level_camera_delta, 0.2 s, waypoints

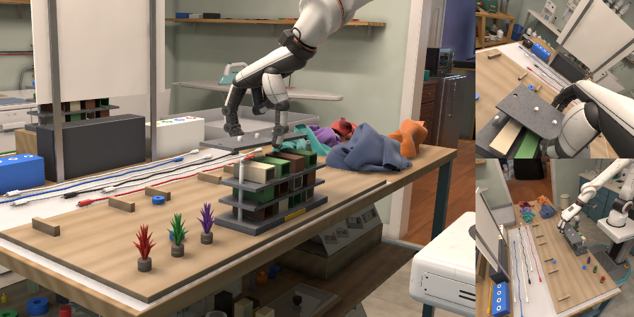R 45 213 1120, 0 100 0, -80 0 60, 79, tips 22 16 177, 34 117 178, 9 117 178, -14 61 79, -31 60 72. Base. Camera 1233, 1 23 97, 100 -3 0

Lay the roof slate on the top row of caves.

R516499489501500500485t501523497i499488499m500490498r500500500l501500500 B500500500
